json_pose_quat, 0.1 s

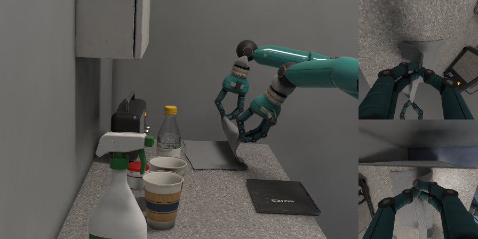R 580 -566 103, 23 -1 -97, -97 -5 -23, 0, tips 0 -7 143, 12 8 144, -12 8 144. L 551 -309 107, 43 -33 -84, 90 19 39, 0, tips 0 7 144, 12 -8 145, -12 -4 145. Camera 783 1168 503, -2 -97 -24, -100 1 5
{"right": {"position": [0.580, -0.566, 0.103], "rotation": [0.078, -0.720, 0.684, -0.087], "gripper": 0.000, "thumb": [0.000, -0.007, 0.143], "index": [0.012, 0.008, 0.144], "middle": [-0.012, 0.008, 0.144]}, "left": {"position": [0.551, -0.309, 0.107], "rotation": [0.282, 0.636, 0.718, 0.021], "gripper": 0.000, "thumb": [0.000, 0.007, 0.144], "index": [0.012, -0.008, 0.145], "middle": [-0.012, -0.004, 0.145]}}

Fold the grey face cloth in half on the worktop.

{"right": {"position": [0.603, -0.566, 0.086], "rotation": [0.090, -0.720, 0.681, -0.099], "thumb": [0.000, 0.019, 0.126], "index": [0.012, -0.012, 0.134], "middle": [-0.012, -0.012, 0.134]}, "left": {"position": [0.572, -0.307, 0.089], "rotation": [0.315, 0.630, 0.709, 0.043], "thumb": [0.000, -0.005, 0.138], "index": [0.012, 0.000, 0.142], "middle": [-0.012, 0.004, 0.142]}}
